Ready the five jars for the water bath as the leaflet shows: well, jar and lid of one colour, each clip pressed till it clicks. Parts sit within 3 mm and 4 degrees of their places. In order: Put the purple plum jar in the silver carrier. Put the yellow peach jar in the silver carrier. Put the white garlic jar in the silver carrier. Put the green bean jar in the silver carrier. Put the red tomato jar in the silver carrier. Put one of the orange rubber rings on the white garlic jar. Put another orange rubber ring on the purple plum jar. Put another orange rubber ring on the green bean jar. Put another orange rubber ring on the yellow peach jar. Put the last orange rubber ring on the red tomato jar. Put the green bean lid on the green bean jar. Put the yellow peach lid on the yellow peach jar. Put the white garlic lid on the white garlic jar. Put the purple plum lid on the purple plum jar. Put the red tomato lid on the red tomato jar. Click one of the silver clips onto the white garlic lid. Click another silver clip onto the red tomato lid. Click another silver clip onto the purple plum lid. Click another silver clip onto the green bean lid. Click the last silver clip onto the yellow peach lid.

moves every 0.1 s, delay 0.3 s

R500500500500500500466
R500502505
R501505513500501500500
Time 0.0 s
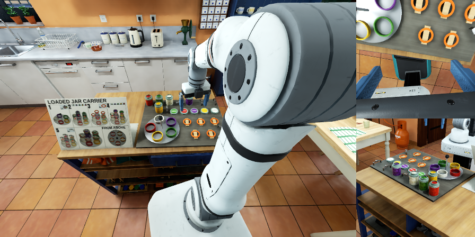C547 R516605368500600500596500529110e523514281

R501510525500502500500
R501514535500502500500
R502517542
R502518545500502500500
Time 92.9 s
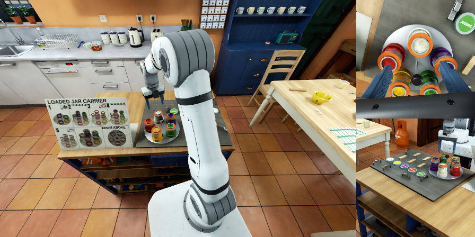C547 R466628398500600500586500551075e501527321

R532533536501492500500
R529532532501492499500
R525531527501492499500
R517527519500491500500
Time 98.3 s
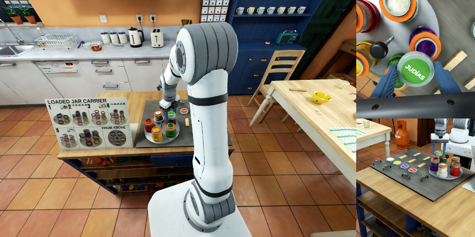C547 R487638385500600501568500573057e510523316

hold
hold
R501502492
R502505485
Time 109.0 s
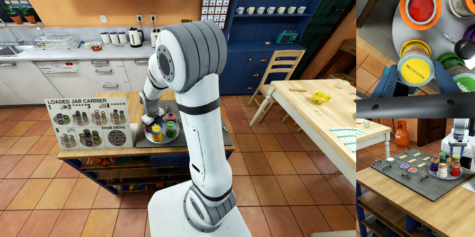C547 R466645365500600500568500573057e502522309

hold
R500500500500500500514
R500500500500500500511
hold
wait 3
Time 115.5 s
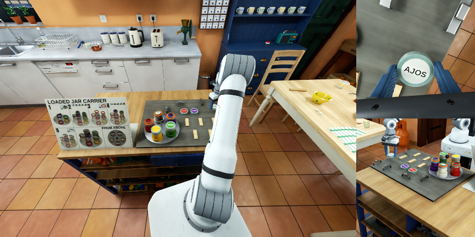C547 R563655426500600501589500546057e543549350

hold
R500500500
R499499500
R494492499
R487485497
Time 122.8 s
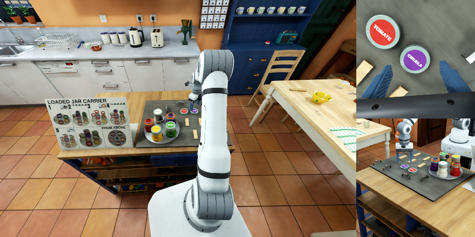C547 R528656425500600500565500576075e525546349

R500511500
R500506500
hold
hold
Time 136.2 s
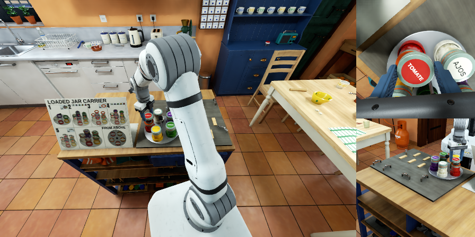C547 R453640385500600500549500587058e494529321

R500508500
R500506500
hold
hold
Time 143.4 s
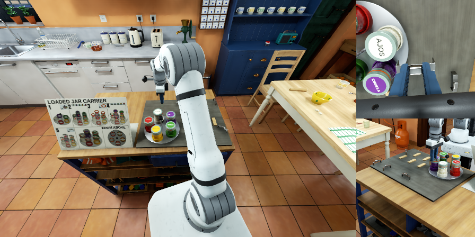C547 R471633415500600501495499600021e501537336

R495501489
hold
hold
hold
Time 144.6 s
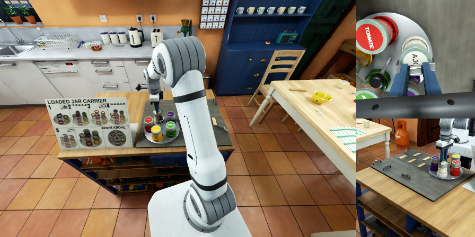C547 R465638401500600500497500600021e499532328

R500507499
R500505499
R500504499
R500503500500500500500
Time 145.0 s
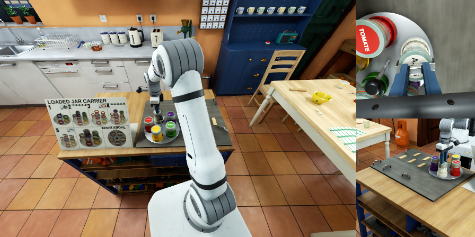C547 R465642401500600500497500600021e498533330

R500499500
R500495500
R501494500
hold
R500497499
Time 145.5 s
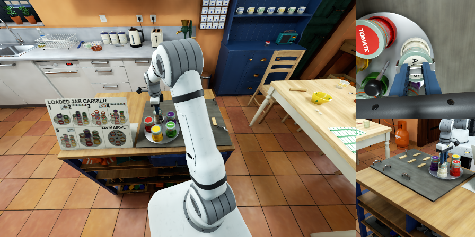C547 R465642401500600500497500600021e498534330

hold
R500499500
R500502500
R500505500
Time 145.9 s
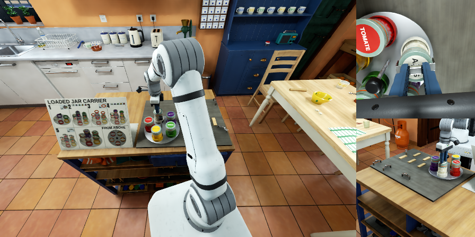C547 R465641401500600500497500600021e498533330

hold
R500500499500500500514
R500500499500500500510
hold
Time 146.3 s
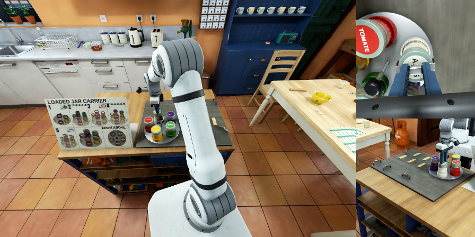C547 R465642401500600500497500600021e498534330

hold
R501499500
R501492501
R503483502500500500511
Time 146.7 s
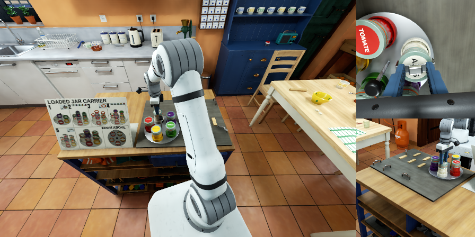C547 R465642401500600500497500600035e498533330

R512477507
R523477515
R534486522
R541497526
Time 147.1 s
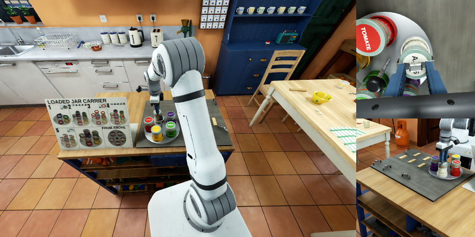C547 R466639401500600500497500600032e499533329

R543506527
R543510527
R542512526
R542513526
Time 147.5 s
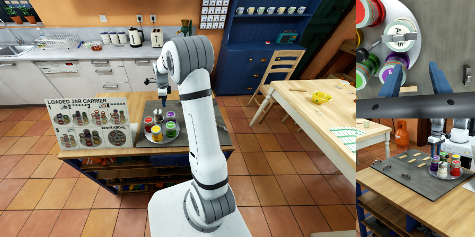C547 R478633409500600500497500600042e505532331

R542513527
R543513527
R543513526
R542513526
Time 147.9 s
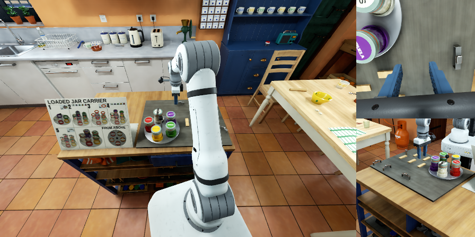C547 R496638420500600500497500600042e511537339

R542513526
R542513527
R542513527
R541513526
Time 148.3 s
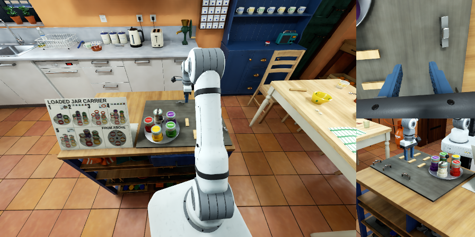C547 R514643432500600500497500600042e519545348

R539512524
R536511522
R528509517
R518506511
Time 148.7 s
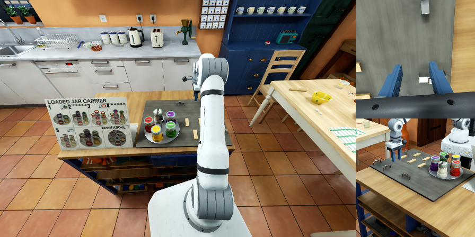C547 R531649443500600499497501600042e527555357

R509502506
hold
hold
hold
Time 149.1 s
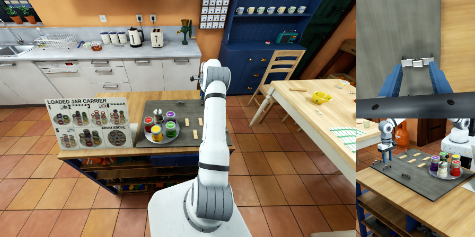C547 R543652450500600500497500600042e533565363

hold
R500506500
R500513500
R500517499
R500516500
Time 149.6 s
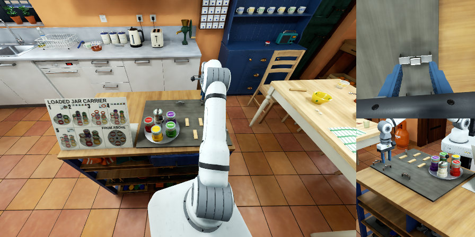C547 R544653451500600500497500600042e534566363

R500513499
R500511500
hold
hold
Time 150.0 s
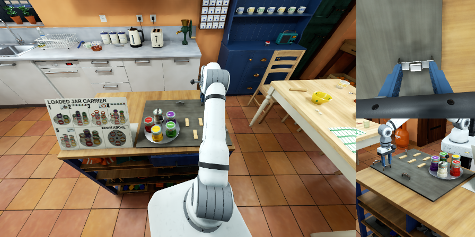C547 R544659451500600500497500600042e534568365

R500500500500500500468
hold
R500501500
hold
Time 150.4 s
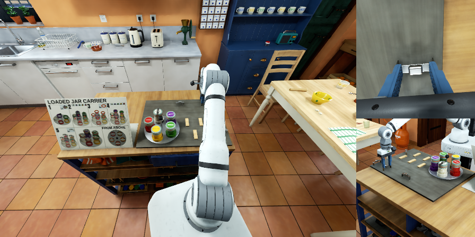C547 R544661451500600500497500600042e534569365

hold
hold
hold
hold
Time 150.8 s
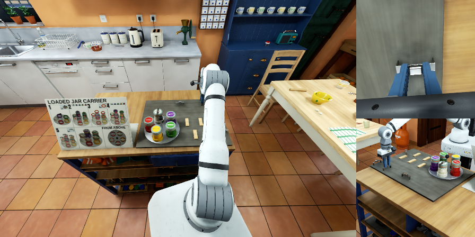C547 R544661451500600500497500600021e534569365

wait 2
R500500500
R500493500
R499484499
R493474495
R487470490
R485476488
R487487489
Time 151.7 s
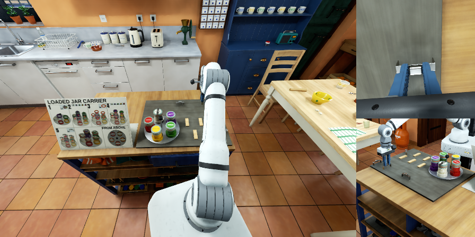C547 R544657450500600500497500600022e534568364

R492496494
hold
hold
hold
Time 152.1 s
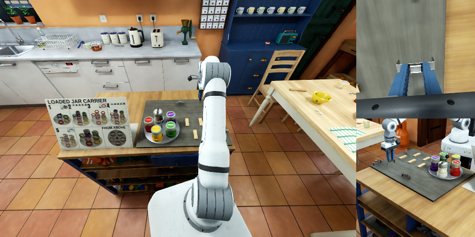C547 R538649446500600500497500600021e531559360

R493496494
R484493488
R473489480
R467488475
R460485470
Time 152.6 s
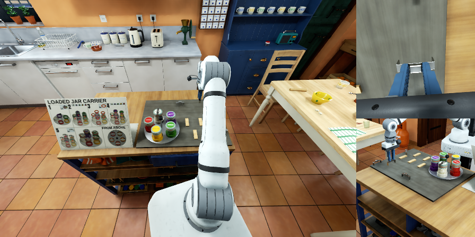C547 R537649445500600500497500600021e530558359

R457484467
R455483466
R455483466
R454483466
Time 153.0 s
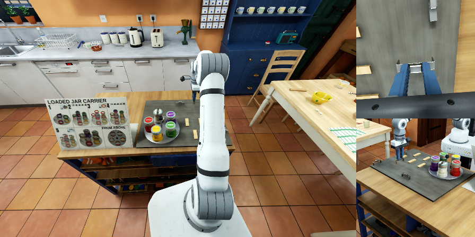C547 R524644435500600500497500600021e523547351

R454483466
R455484466
R455484466
R455484466
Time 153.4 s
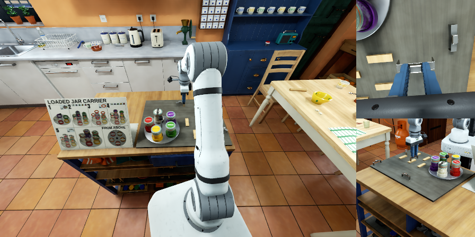C547 R505637421500600500497500600021e515537339

R454483466
R455484466
R455485466500501500500
R454489465
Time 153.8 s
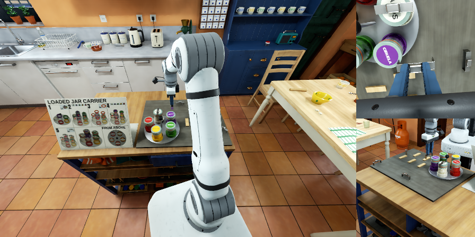C547 R486630407500600500497500600021e508529328

R454495466
R461507471499500501500
R470516478
R483520487
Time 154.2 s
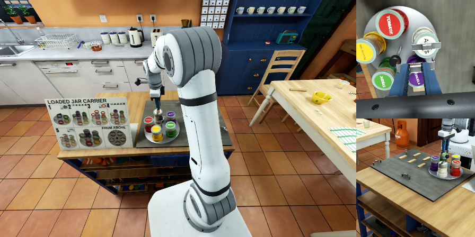C547 R466624393501600501498499600021e503525318

R492518495
R498511499
R500504500
hold
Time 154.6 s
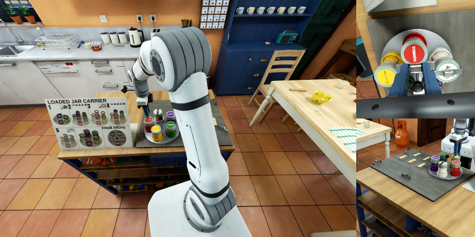C547 R454630383500600500498500600021e498526315

hold
R500504500
R501508499
R500510499
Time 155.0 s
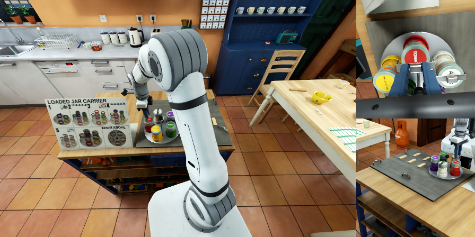C547 R453632383500600500498500600021e497526317

R500509500
R500510500
R500510500
R500510500
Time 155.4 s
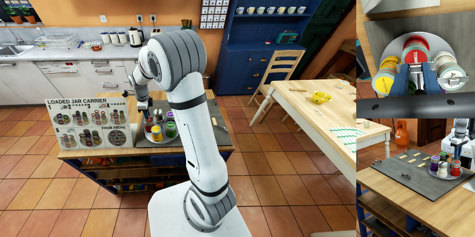C547 R453635382500600500498500600021e496527317

R500509500
R501507500
R501505500
R500504499
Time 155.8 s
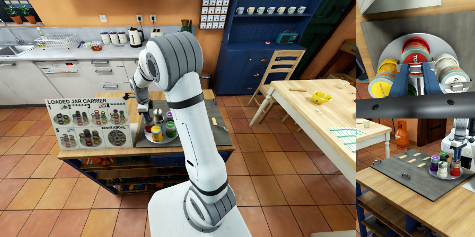C547 R453639382500600500498500600021e495528319

hold
R500499499
R500495499
R500494500
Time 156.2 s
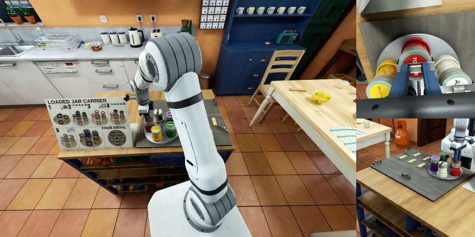C547 R453641383499600500498500600021e494529320

hold
hold
hold
R501501500
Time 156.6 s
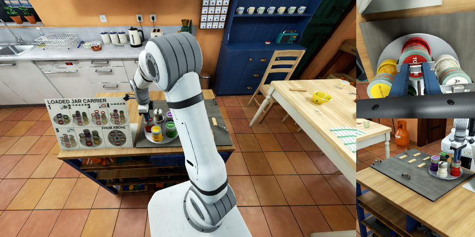C547 R453640382500600500498500600021e495528319

R501504500
hold
R500500500500500500515
R500500500500500500510
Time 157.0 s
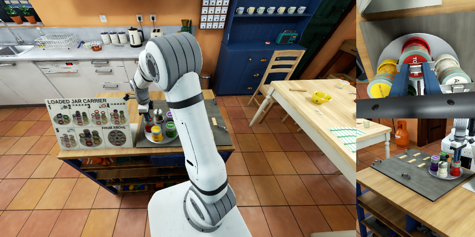C547 R453640383500600500498500600021e495528319

hold
hold
hold
hold
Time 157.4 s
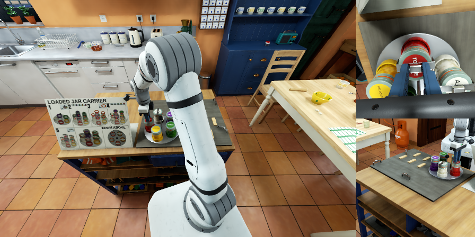C547 R453641383500600500498500600025e495529320

R500498499
R500491500
R503483502500500500511
R514479508
R528481515
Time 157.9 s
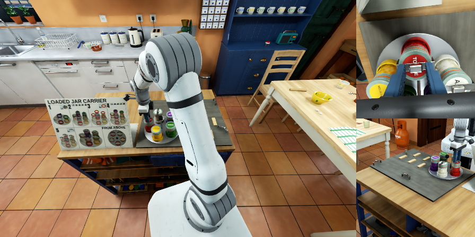C547 R453640382500600500498500600031e495528320

R539489523
R545498527
R547505528
R548507528
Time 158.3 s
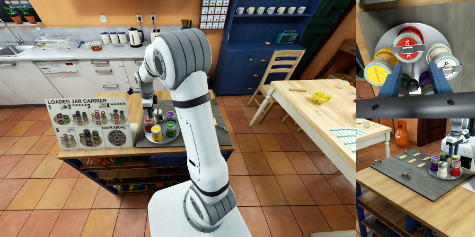C547 R461633387500600500498500600042e499526318

R548509528
R548510528
R548509528
R548509527
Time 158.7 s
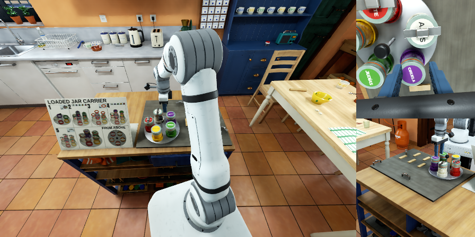C547 R481634399499600499498500600042e506527323

R548509527
R547510528501499499500
R547510528
R548509527
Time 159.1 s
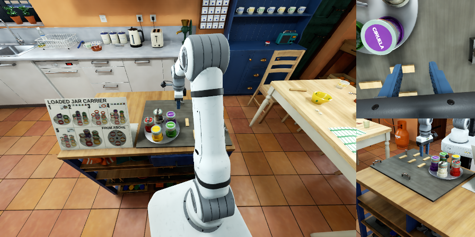C547 R501639410499600499498501600042e513531332

R548509527
R547509527
R547509528
R547509527
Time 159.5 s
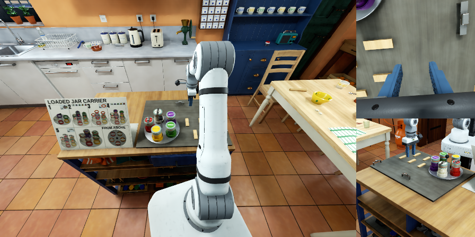C547 R521642422500600500497500600042e521537340

R548510527
R547510527
R547510528
R547509527
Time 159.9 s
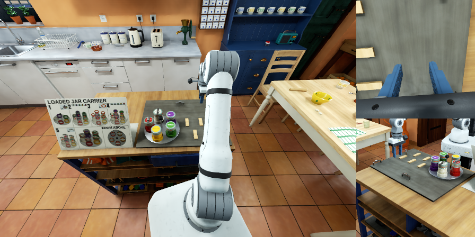C547 R540646434500600500497500600042e530546350

R543508525
R538507521
R528506516
R519504511
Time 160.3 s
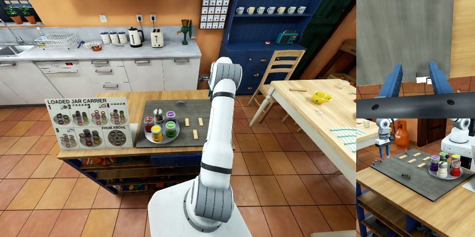C547 R560650445500600500497500600042e540559359

R509502506
R503500502
hold
hold
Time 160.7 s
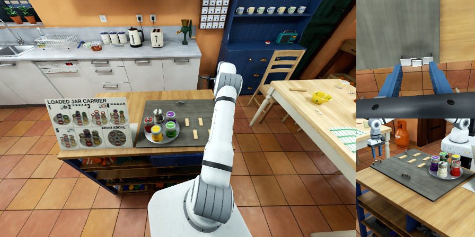C547 R571653451500600500497500600042e547572364

R500507500
R500513500
R500517500
R500516500
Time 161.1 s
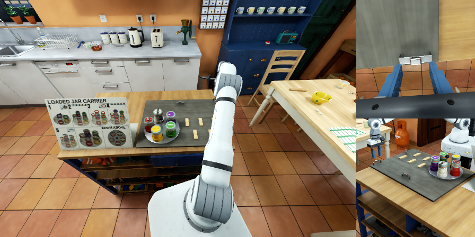C547 R571653452500600500497500600042e547573364

R500513499
R500510499
R500506500
hold
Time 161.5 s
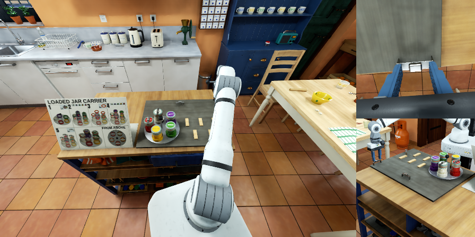C547 R571659452500600500497500600042e547575365

hold
R500501500500500500468
hold
hold
hold
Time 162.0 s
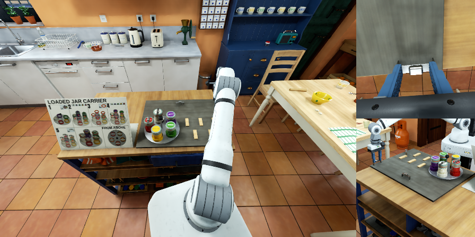C547 R571661452500600500497500600042e548576366

hold
hold
hold
hold
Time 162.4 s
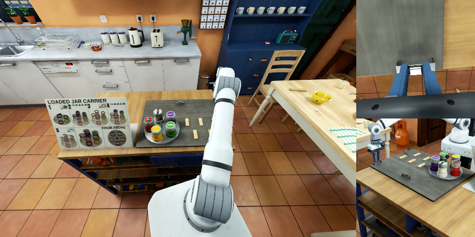C547 R571661452500600500497500600022e548576366

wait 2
R500500500
R500494500
R499485499
R493474495
R487470491
R484476490
R486487490
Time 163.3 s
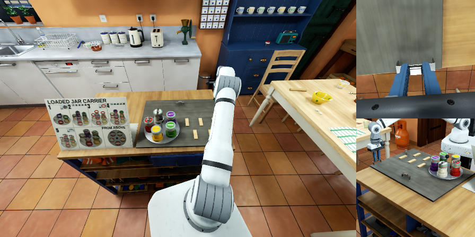C547 R571659451500600500497500600021e547575365

R491495494
hold
hold
hold
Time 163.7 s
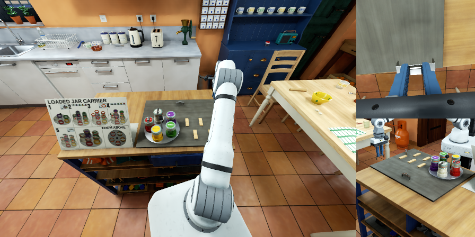C547 R565650448500600500497500600021e544565361

R493498495
R483495488
R472491481
R465489476
